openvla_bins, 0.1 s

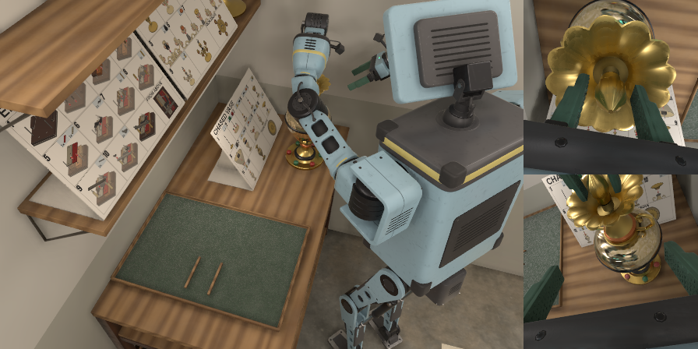R 316 -327 1464, -77 33 54, 28 -59 76, 110. L 175 -334 1506, 1 68 74, -44 66 -61, 46. Base. Camera 1274, -1 -67 -74

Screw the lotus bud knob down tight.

128 128 128 128 128 128 254 128 128 128 128 112 110 107 128 128 128
